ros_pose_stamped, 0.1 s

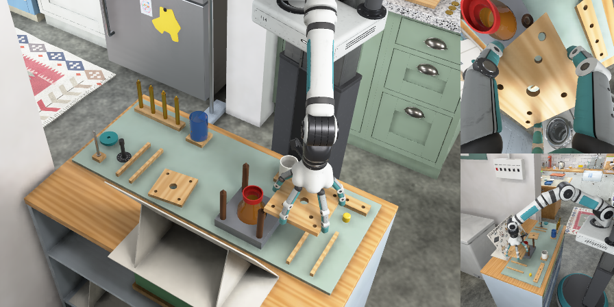R 535 470 183, -1 0 -100, -24 97 0, 158, tips 0 -91 146, 78 -26 147, 50 70 147, -49 70 147, -81 -27 147. Base. Camera 1360 1018 1333, -50 -50 -71, -72 69 2
pose: {position: {x: 0.5355, y: 0.4705, z: 0.1833}, orientation: {x: 0.123, y: -0.992, z: -0.001, w: 0.003}}
gripper: {position: 0.1581}
thumb: {thumb_x: 0.0000, thumb_y: -0.0909, thumb_z: 0.1459}
index: {index_x: 0.0784, index_y: -0.0262, index_z: 0.1472}
middle: {middle_x: 0.0498, middle_y: 0.0705, middle_z: 0.1473}
ring: {ring_x: -0.0493, ring_y: 0.0705, ring_z: 0.1474}
little: {little_x: -0.0813, little_y: -0.0270, little_z: 0.1469}
base: {forward: 0.0000, left: 0.0000, turn_left: 0.000}

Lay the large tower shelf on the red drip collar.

pose: {position: {x: 0.5415, y: 0.4473, z: 0.1860}, orientation: {x: 0.123, y: -0.992, z: 0.001, w: 0.003}}
gripper: {position: 0.1443}
thumb: {thumb_x: 0.0010, thumb_y: -0.0659, thumb_z: 0.1519}
index: {index_x: 0.0434, index_y: -0.0181, index_z: 0.1502}
middle: {middle_x: 0.0517, middle_y: 0.0456, middle_z: 0.1504}
ring: {ring_x: -0.0523, ring_y: 0.0465, ring_z: 0.1504}
little: {little_x: -0.0444, little_y: -0.0179, little_z: 0.1509}
base: {forward: 0.0001, left: 0.0000, turn_left: 0.000}
